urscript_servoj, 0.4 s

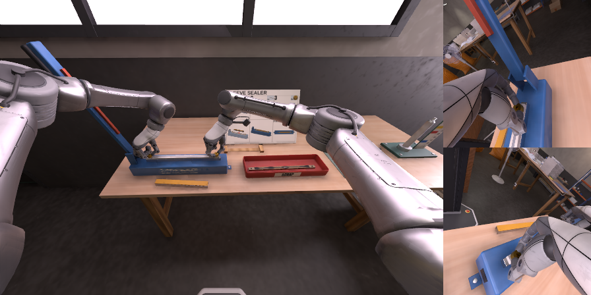R joints 83 30 -70 75 121 -77 -70, 636 25 90, 0 -1 -100, -60 80 -1, 3, tips 17 37 122, 18 66 123, 7 47 74, -11 44 65. L joints 97 51 -113 71 -76 99 -22, 625 323 90, 0 -1 -100, 60 -80 1, 3, tips 17 -36 122, 19 -65 123, 7 -47 73, -11 -43 65. Torso joints 702. Base. Head 0 40. Camera 143 1 550, 76 0 -65, 0 -100 0
servoj([1.4526, 0.5215, -1.2235, 1.3055, 2.1106, -1.3468, -1.2210]) # right
rq_move(247) # right
set_thumb([0.017, 0.037, 0.122]) # right
set_index([0.018, 0.066, 0.123]) # right
set_middle([0.007, 0.047, 0.074]) # right
set_ring([-0.011, 0.044, 0.065]) # right
servoj([1.7000, 0.8885, -1.9731, 1.2385, -1.3332, 1.7286, -0.3908]) # left
rq_move(247) # left
set_thumb([0.017, -0.036, 0.122]) # left
set_index([0.019, -0.065, 0.123]) # left
set_middle([0.007, -0.047, 0.073]) # left
set_ring([-0.011, -0.043, 0.065]) # left
set_torso([0.702])
set_base([0.000, 0.000, 0.0000])
set_head([-0.0006, 0.6980])

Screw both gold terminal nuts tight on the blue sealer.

servoj([1.5325, 0.7388, -1.4954, 1.7291, 1.7879, -0.7239, -0.2770]) # right
rq_move(255) # right
set_thumb([0.018, 0.052, 0.116]) # right
set_index([0.021, 0.050, 0.116]) # right
set_middle([0.007, 0.047, 0.069]) # right
set_ring([-0.011, 0.046, 0.060]) # right
servoj([1.7883, 0.9849, -2.0065, 1.5713, -1.6752, 1.4938, -0.7858]) # left
rq_move(255) # left
set_thumb([0.019, -0.052, 0.116]) # left
set_index([0.021, -0.051, 0.117]) # left
set_middle([0.007, -0.048, 0.068]) # left
set_ring([-0.011, -0.045, 0.061]) # left
set_torso([0.704])
set_base([0.000, 0.000, 0.0007])
